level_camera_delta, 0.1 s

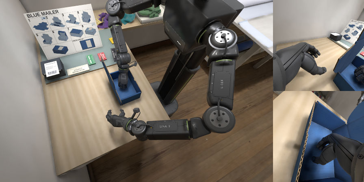R -8 799 498, 0 98 20, 2 20 -98, 31, tips 13 17 104, 17 61 105, 4 61 105, -11 62 102, -23 63 92. L -49 674 244, -14 65 75, 98 1 18, 43, tips 13 -11 104, 18 -68 105, 4 -67 105, -10 -68 102, -23 -69 92. Base. Camera 1597, 8 87 48, 100 -9 0

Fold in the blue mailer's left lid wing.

R500508501502500500512t501499500i500518501m499506502r500500500 L499501500500500500500t500500500i500500500r500500500l500500500 B500500500
